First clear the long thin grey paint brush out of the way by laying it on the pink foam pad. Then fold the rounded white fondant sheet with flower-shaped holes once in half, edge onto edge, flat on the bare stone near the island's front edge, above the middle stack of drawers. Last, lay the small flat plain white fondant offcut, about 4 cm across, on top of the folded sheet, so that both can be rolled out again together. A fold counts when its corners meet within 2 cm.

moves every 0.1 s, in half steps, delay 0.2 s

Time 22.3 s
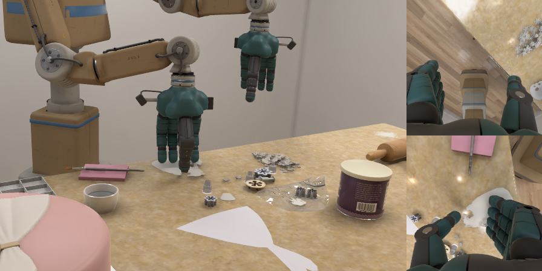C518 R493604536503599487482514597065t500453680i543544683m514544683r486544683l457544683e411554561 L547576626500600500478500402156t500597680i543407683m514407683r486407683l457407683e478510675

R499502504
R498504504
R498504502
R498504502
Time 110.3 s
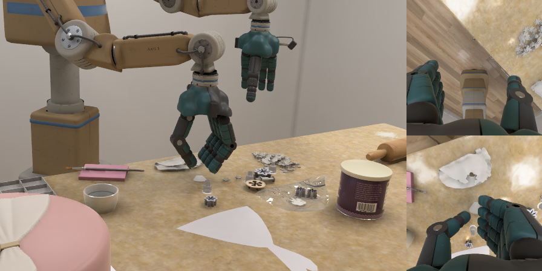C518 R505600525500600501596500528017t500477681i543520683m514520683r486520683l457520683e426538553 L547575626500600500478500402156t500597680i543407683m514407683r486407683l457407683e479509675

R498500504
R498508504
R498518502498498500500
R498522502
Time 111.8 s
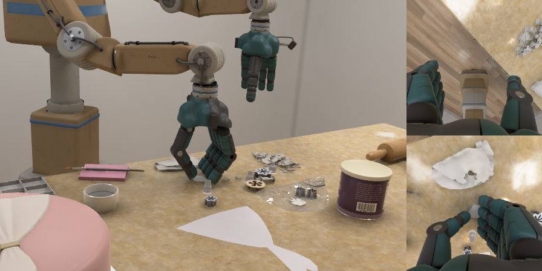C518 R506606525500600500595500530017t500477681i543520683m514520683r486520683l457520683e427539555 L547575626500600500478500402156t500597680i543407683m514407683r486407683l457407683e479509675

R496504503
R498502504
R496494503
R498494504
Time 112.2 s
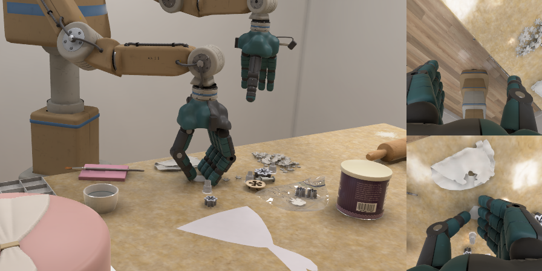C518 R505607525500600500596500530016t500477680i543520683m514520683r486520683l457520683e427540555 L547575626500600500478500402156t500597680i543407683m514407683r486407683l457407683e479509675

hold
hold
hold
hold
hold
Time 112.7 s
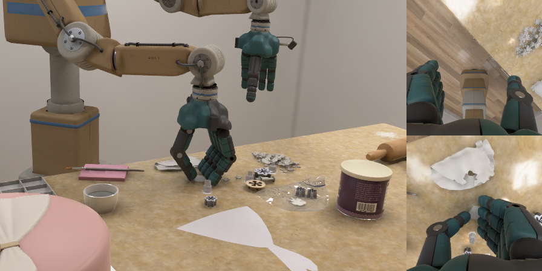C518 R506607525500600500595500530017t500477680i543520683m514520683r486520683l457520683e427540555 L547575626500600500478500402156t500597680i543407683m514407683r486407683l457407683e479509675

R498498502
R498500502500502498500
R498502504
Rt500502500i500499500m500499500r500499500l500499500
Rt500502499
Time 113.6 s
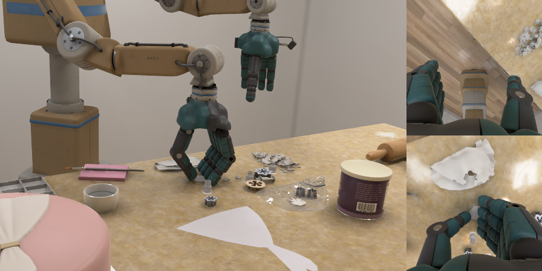C518 R505608525500600500596500529011t500481679i543518683m514518683r486518683l457518683e427540555 L547575626500600500478500402156t500597680i543407683m514407683r486407683l457407683e479509675

R496500503t500504499
Rt500501500
Rt500499500
Rt500498501i500500501m500500501r500500501l500500501
hold
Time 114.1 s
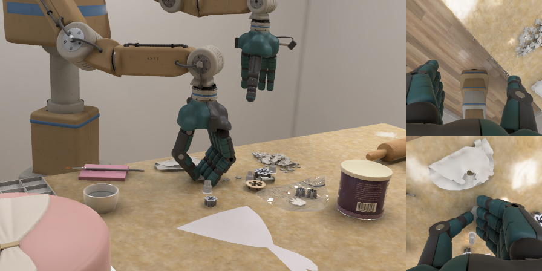C518 R506608525501600500596499529006t500484679i543516683m514516683r486516683l457516683e426540555 L547575626500600500478500402156t500597680i543407683m514407683r486407683l457407683e479509675

R494502503t500502500i500499500m500499500r500499500l500499500
Rt500505498i500497499m500497499r500497499l500497499
R494502503t500510496i500496498m500496498r500496498l500496498
Ri500496499m500496499r500496499l500496499
hold
R494500503t500506498
Ri500497499m500497499r500497499l500497499
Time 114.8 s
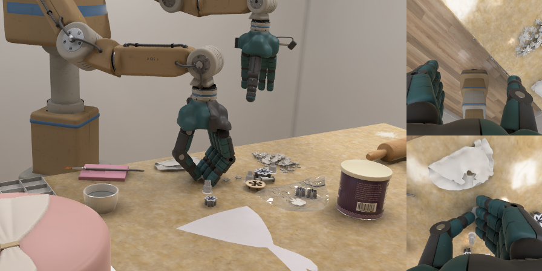C518 R506608525501600500596499529000t500489677i543514682m514514682r486514682l457514682e426540555 L547575626500600500478500402156t500597680i543407683m514407683r486407683l457407683e479509675

Rt500504499
Rt500503499
Rt500502500
Ri500498500m500498500r500498500l500498500
R494496503t500501500
R494490503
R496476503t500501500
R498462504t500500501i500499500m500499500r500499500l500499500
R498456504t500499501
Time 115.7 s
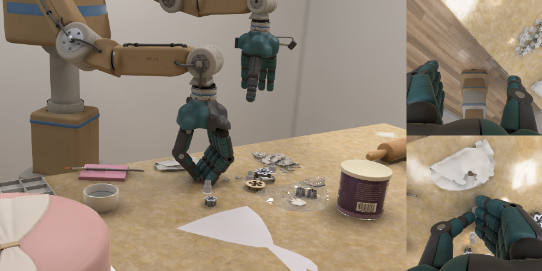C518 R505606525501600500596499529000t500488678i543513683m514513683r486513683l457513683e426540555 L547575626500600500478500402156t500597680i543407683m514407683r486407683l457407683e479509675

R498458502t500499501
R500466502t500498501
R499476504
R498486504t500496502i500502501m500502501r500502501l500502501
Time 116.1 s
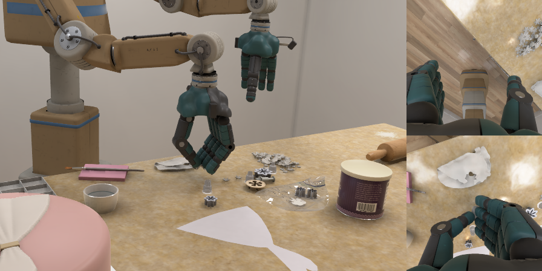C518 R506598525501600500596499529000t500487679i543512683m514512683r486512683l457512683e426539553 L547575626500600500478500402156t500597680i543407683m514407683r486407683l457407683e479509675

hold
hold
hold
hold
R496498501500496500500t500494500i500505500m500505500r500505500l500505500
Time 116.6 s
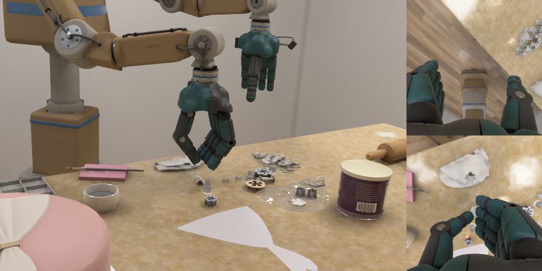C518 R506597525501600500596499529004t500484680i543514684m514514684r486514684l457514684e426538553 L547575626500600500478500402156t500597680i543407683m514407683r486407683l457407683e479509675

R496500499500490500500t500492500i500507500m500507500r500507500l500507500
R497506494500484498500
R497510490500478498500
R497514490500478498500
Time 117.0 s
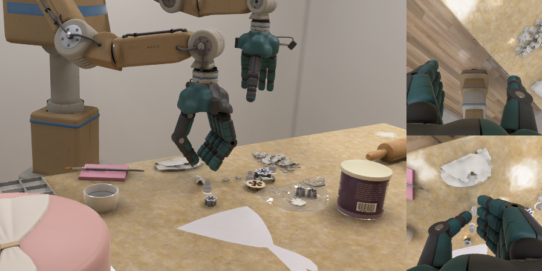C518 R506598524501600501593499536016t500478681i543520684m514520684r486520684l457520684e426538552 L547575626500600500478500402156t500597680i543407683m514407683r486407683l457407683e479509675

R497516492500480498500
R497518496498486500500
R496518499498492500500
R498514504 L491494509
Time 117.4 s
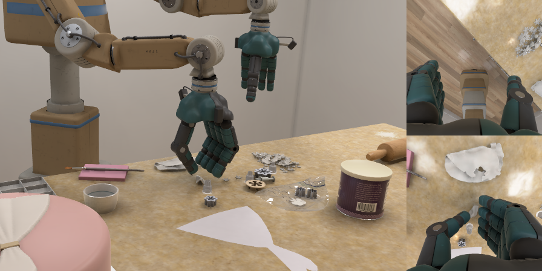C518 R506603521501600501587499549019t500476681i543521684m514521684r486521684l457521684e426537552 L547575626500600500478500402156t500597680i543407683m514407683r486407683l457407683e479509675

R496510503
hold
hold
hold
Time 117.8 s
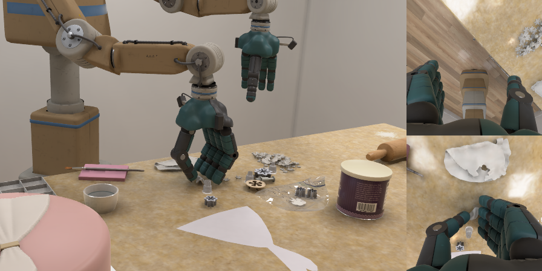C518 R506606521501600501587499550019t500476681i543521684m514521684r486521684l457521684e426538553 L547575626500600500478500402156t500597680i543407683m514407683r486407683l457407683e479509675

R498496504
R498500504
R498502504
R498504504
R498502504
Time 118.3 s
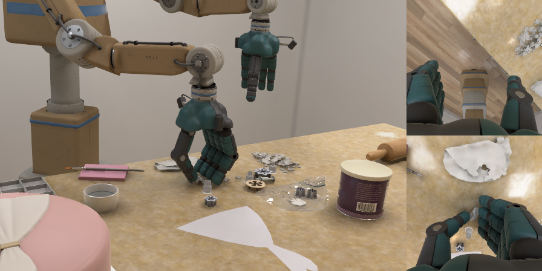C518 R506607521501600501587499550019t500476681i543521684m514521684r486521684l457521684e427538553 L547575626500600500478500402156t500597680i543407683m514407683r486407683l457407683e479509675

R496494503
R498494504
hold
hold
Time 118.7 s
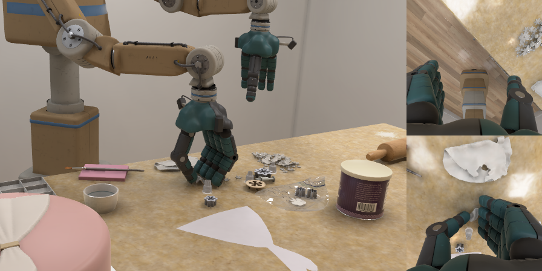C518 R506607521501600501587499550019t500476680i543521684m514521684r486521684l457521684e427538553 L547575626500600500478500402156t500597680i543407683m514407683r486407683l457407683e479509675

hold
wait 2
R496498503
R498500504502500498500
R498502504
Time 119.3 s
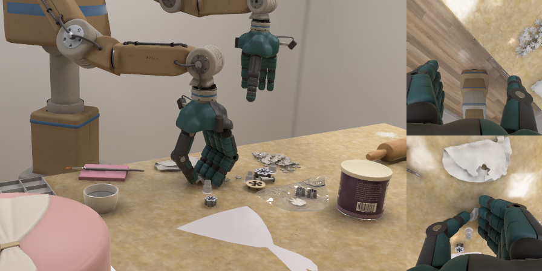C518 R506607521501600501587498550019t500476680i543521684m514521684r486521684l457521684e427538554 L547575626500600500478500402156t500597680i543407683m514407683r486407683l457407683e479509675

Ri500499500m500499500r500499500l500499500
Rt500503499i500498499m500498499r500498499l500498499
Rt500506498i500497499m500497499r500497499l500497499
R498500504t500511496i500495498m500495498r500495498l500495498
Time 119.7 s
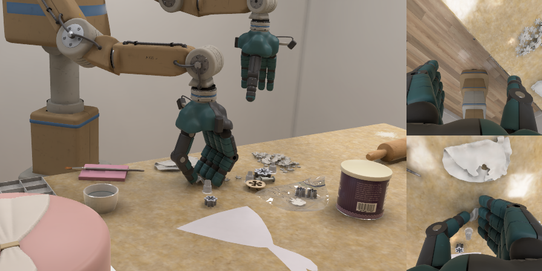C518 R506607521502600501587498550017t500477680i543520683m514520683r486520683l457520683e427538553 L547575626500600500478500402156t500597680i543407683m514407683r486407683l457407683e479509675

Rt500516494i500493498m500493498r500493498l500493498
Rt500514494
Rt500508497
R496496503t500503500i500498500m500498500r500498500l500498500
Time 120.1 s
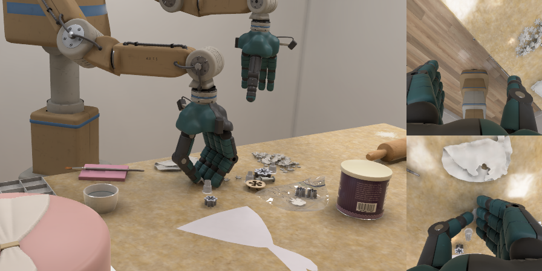C518 R506608521502600502587497550000t500488676i543514682m514514682r486514682l457514682e427538553 L548575626500600500478500402156t500597680i543407683m514407683r486407683l457407683e479509675

R496498503t500502500i500499500m500499500r500499500l500499500
Rt500501500
R496500503t500500501
Rt500499502i500500501m500500501r500500501l500500501
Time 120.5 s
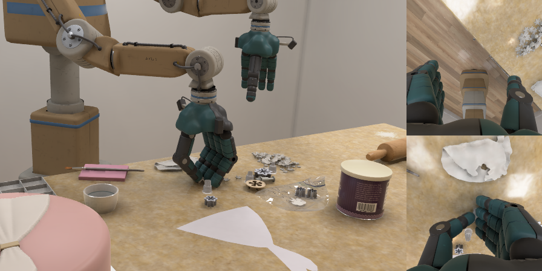C518 R506608521502600502587497550000t500488676i543514682m514514682r486514682l457514682e427538553 L547575626500600500478500402156t500597680i543407683m514407683r486407683l457407683e479509675

R496502503t500498502
hold
R496502503
Rm500499500r500499500
R496500503t500501500i500499500l500499500
Rt500507497i500497499m500497499r500497499l500497499
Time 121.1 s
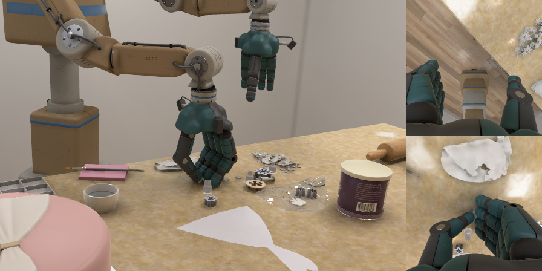C518 R506608521503600502587497550001t500487678i543513683m514513683r486513683l457513683e427538553 L547575626500600500478500402156t500597680i543407683m514407683r486407683l457407683e479509675

Rt500511495i500495498m500495498r500495498l500495498
Rt500511495i500495498m500495498r500495498l500495498
hold
hold
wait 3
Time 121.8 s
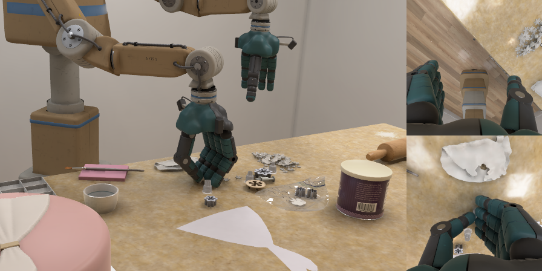C518 R506608521503600502586497550000t500490677i543513682m514513682r486513682l457513682e427538553 L547575626500600500478500402156t500597680i543407683m514407683r486407683l457407683e479509675

hold
R494496503
R494492503
R496486501
R498480502
R498472504
R496466503
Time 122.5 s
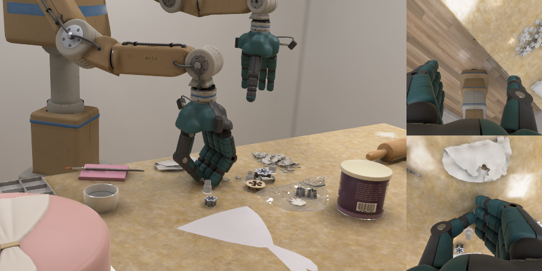C518 R506606521502600502587497550000t500491676i543513682m514513682r486513682l457513682e426538553 L547575626500600500478500402156t500597680i543407683m514407683r486407683l457407683e479509675

R496464503
R498466504
R499474504
R498482504
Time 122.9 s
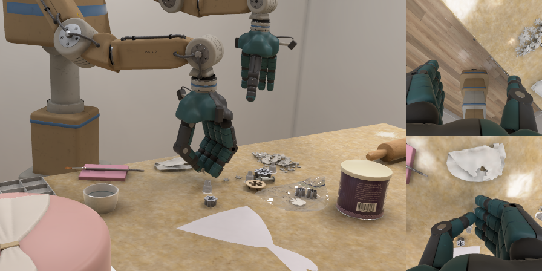C518 R506600521502600501587497550000t500491676i543513682m514513682r486513682l457513682e426537551 L547575626500600500478500402156t500597680i543407683m514407683r486407683l457407683e479509675

hold
hold
hold
R492494513
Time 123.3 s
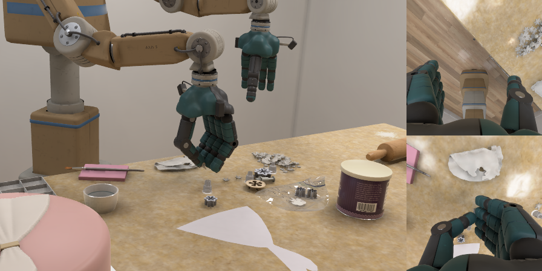C518 R506598521502600502587497550000t500491676i543513682m514513682r486513682l457513682e426537551 L547575626500600500478500402156t500597680i543407683m514407683r486407683l457407683e479509675

R482494528498498500500
R470496547498498502500
R464498562
R459498571500498502500
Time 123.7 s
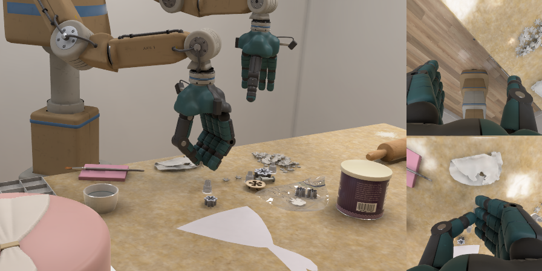C518 R503598526502600501586498551000t500491676i543513682m514513682r486513682l457512682e422541552 L547575626500600500478500402156t500597680i543407683m514407683r486407683l457407683e479509675

R456498573499496504500
R459500569
R464504564
R472512545500498502500
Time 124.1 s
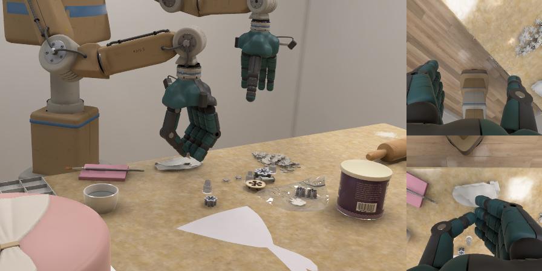C518 R494598541501600500585499552000t500491676i543512682m514512682r486513682l457512682e413550558 L547575626500600500478500402156t500597680i543407683m514407683r486407683l457407683e479509675

R485518526m500495499
R492518513
R495512505502500502500i500495499r500495499l500495499
R498504502
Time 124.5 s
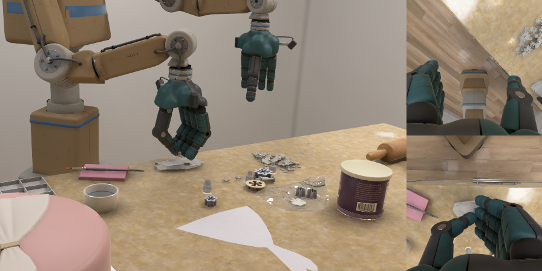C518 R490602548500600499585500553000t500491676i543512682m514512682r486512682l457512682e410555562 L547575626500600500478500402156t500597680i543407683m514407683r486407683l457407683e479509675

hold
Rt500508497i500495498m500495498r500495498l500495498
hold
hold
hold
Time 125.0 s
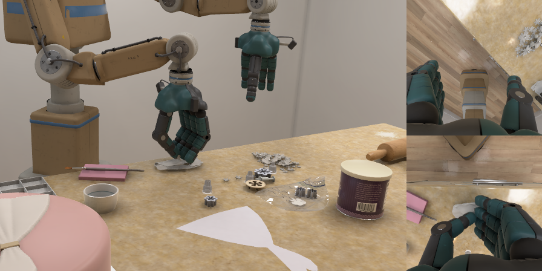C518 R490603548499600500585500553000t500491676i543512683m514512683r486512683l457512683e410555563 L547575626500600500478500402156t500597680i543407683m514407683r486407683l457407683e479509675

hold
R498498500
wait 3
R498496504
R497498506498500498500
R497500506
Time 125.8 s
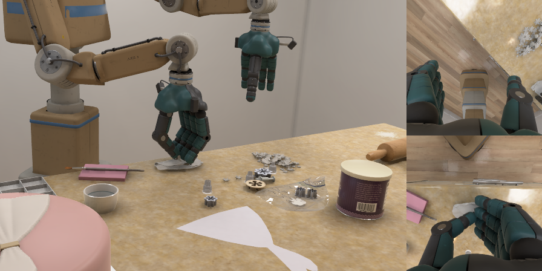C518 R490603547500600500585500553000t500491676i543512683m514512683r486512683l457512683e410555562 L547575626500600500478500402156t500597680i543407683m514407683r486407683l457407683e479509675

R498502504
R498502504
R498502504
R498502502
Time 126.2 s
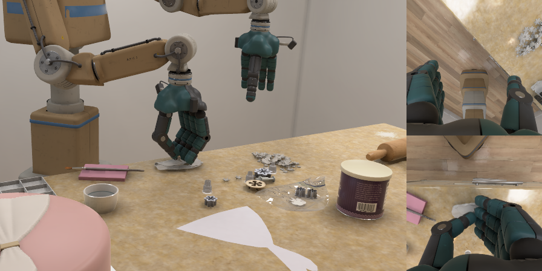C518 R490604548500600499585500553000t500491676i543512683m514512683r486512683l457512683e409555563 L547575626500600500478500402156t500597680i543407683m514407683r486407683l457407683e479509675

R498502502
R499502504
R499502504
R499502504
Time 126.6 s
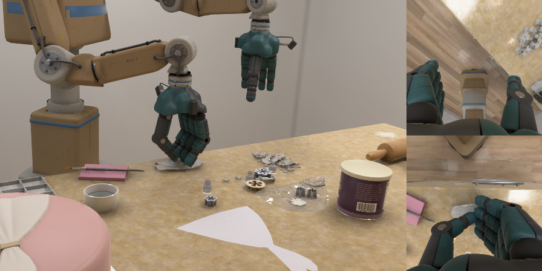C518 R490606548500600499585500553000t500491676i543512683m514512683r486512683l457512683e409556564 L547575626500600500478500402156t500597680i543407683m514407683r486407683l457407683e479509675

R498504504
R498504502i500495498m500495498l500495498
R498496502r500495498
hold
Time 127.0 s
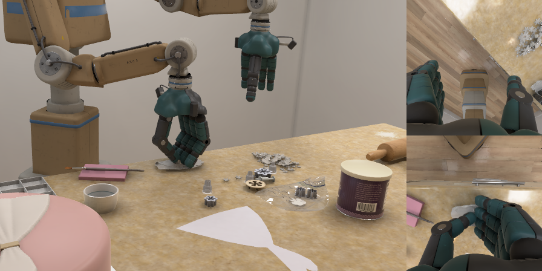C518 R491607548500600499585500553000t500491676i543512683m514512683r486512683l457512683e409556564 L547575626500600500478500402156t500597680i543407683m514407683r486407683l457407683e479509675

hold
R498496504
hold
hold
R498494502
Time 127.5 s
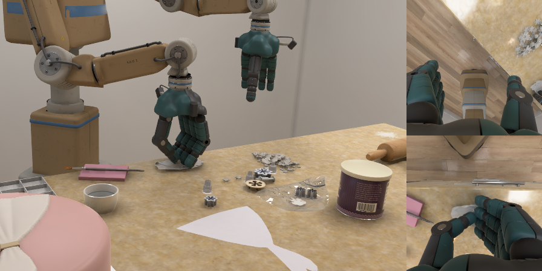C518 R490607548500600499585500553000t500491676i543512683m514512683r486512683l457512683e409556564 L547575626500600500478500402156t500597680i543407683m514407683r486407683l457407683e479509675

Rt500505498i500496499m500496499r500496499l500497499
R498494502t500497502i500501500m500501500r500501500l500501500
R499492504t500490504i500504501m500504501r500504501l500504501
Rt500485504i500508501m500509501r500509501l500508501
Rt500484504
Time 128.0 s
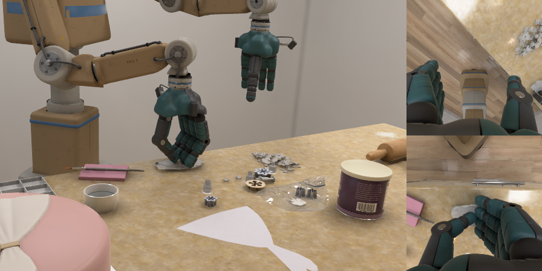C518 R490606548500600499585500553000t500489678i543513683m514513683r486513683l457513683e409556564 L547575626500600500478500402156t500597680i543407683m514407683r486407683l457407683e479509675

R498496502t500489502m500505500r500505500
Rt500495501
Rt500499500
Rt500498500i500502500m500502500r500502500l500502500
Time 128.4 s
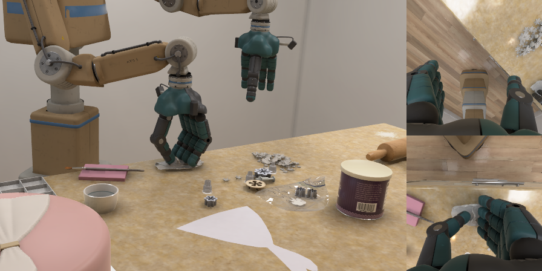C518 R491606548500600499585500553020t500475681i543521684m514521684r486521684l457521684e409556564 L547575626500600500478500402156t500597680i543407683m514407683r486407683l457407683e479509675

Ri500503500m500503500r500503500l500503500
R498494502i500502500m500502500r500502500l500502500
R498488502t500496500i500504500m500504500r500504500l500504500
R498482504
R498474504
R498470502
R498478502
